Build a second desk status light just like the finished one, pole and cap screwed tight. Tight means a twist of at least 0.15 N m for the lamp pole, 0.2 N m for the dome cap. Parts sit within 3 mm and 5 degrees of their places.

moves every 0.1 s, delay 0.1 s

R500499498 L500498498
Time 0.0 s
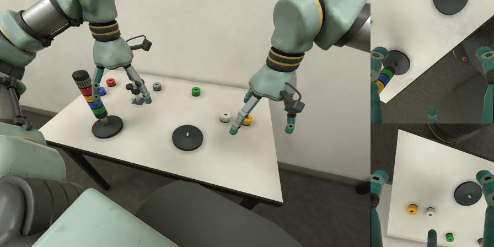C547 R548574326500600500412500547142t500418647i571541647m429541647e601525280 L456568348500600500588500453142t500582647i571459647m429459647e396538327 E528546

R500496498 L500496498
R500491499e499493501 L501490498e501492501
R501482499e499484501 L501482499e501483501
R501473499e499475501 L501473499e502475502
R501466498e498470500 L500467499e502470501
R500468498e498472500 L500468498e502472501
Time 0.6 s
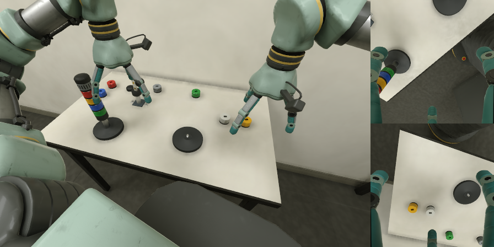C546 R548574326500600500412500547142t500418647i571541647m429541647e601524280 L456567348500600500588500453142t500582647i571459647m429459647e396538327 E528546

R500473498e498476501 L500472498e502475501
R500477498e499479501 L500476498e501478501
R500478499e499479501 L501477499e501478502
R501476499e499477501 L501475499e501477501
R501476498e499477501 L501475498e501477501
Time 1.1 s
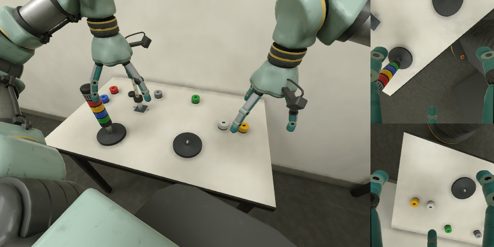C547 R546572325500600500412500547142t500418647i571541647m429541647e599523279 L454566348500600500588500453142t500582647i571459647m429459647e395537327 E528546

R501477498e500478501 L500477498e501478501
R500482498e500483502 L500482498e500481501
hold
hold
hold
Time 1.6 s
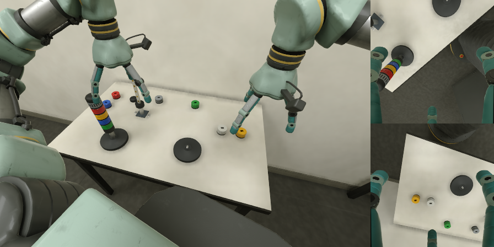C547 R550574325500600500412500547142t500418647i571541647m429541647e603525279 L458567348500600500588500453142t500582647i571459647m429459647e398538327 E528546

hold
hold
hold
B500501501
B502505509
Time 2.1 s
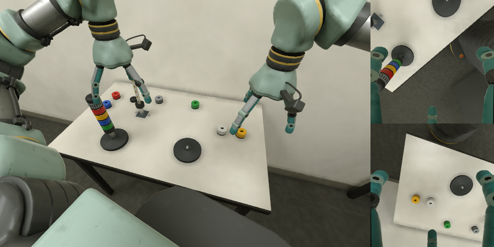C547 R550575325500600500412500547142t500418647i571541647m429541647e603525279 L458568348500600500588500453142t500582647i571459647m429459647e398539327 E528546

B504511521
B506519535
B508527548
B510534560
B511539569
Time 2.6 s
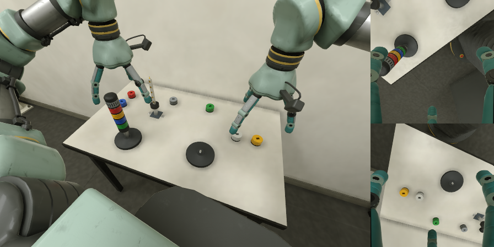C546 R537575327500600500411500545142t500418647i571541647m429541647e592525279 L445568347499600500589500455142t500582647i571459647m429459647e388539326 E528546

B511543576
B511545580
B512546582
B512546582
B512545579
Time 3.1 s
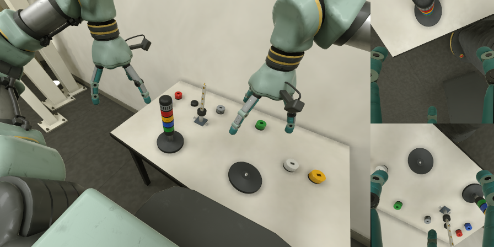C547 R544575328500600500410500544142t500418647i571541647m429541647e601526279 L451569347500600500590500456142t500582647i571459647m429459647e396540325 E528546

B511541573
B510536565
B508530555
B507524543
B505516529
